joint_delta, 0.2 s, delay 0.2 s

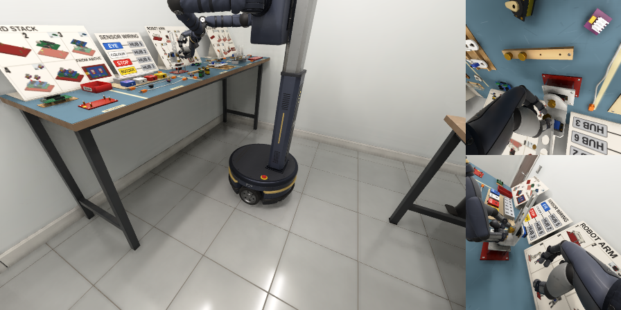R joints 77 26 -81 62 102 -39 -31, 706 -52 984, 15 21 -97, 55 79 26, 33, tips 15 23 124, 24 71 125, 7 71 125, -10 40 66, -21 39 59. L joints 89 25 -111 99 35 -59 -41, 640 88 958, 90 34 -27, 1 61 79, 1, tips 17 -36 124, 16 -60 126, 6 -43 73, -10 -41 64, -21 -40 59. Torso joints 727. Base. Camera -370 1202 1127, 39 -73 -55, -88 -48 2

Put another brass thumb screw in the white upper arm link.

R499499501497501499497499t500500500i500500500m500500500r500500500l500500500 L500499500495497503498505t498506500i500496499m500500501r500500501l500500500 B500500500
